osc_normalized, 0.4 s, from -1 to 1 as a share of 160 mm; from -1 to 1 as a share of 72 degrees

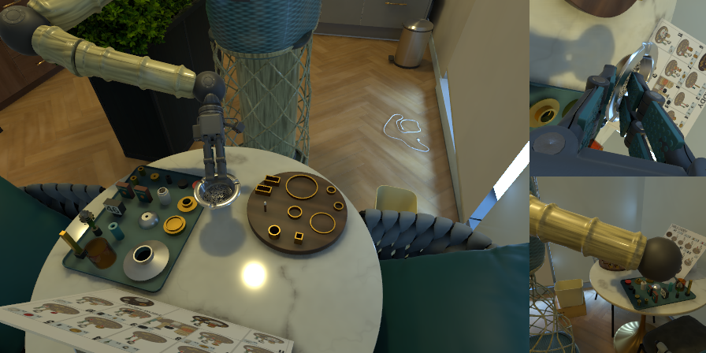R 659 47 877, 77 27 -57, 54 20 82, 16. Camera 1153 301 1431, -67 -17 -72, -22 97 -3

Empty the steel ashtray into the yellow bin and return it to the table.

[-0.011, 0.127, -0.001, 0.000, 0.000, 0.025, 0.85]
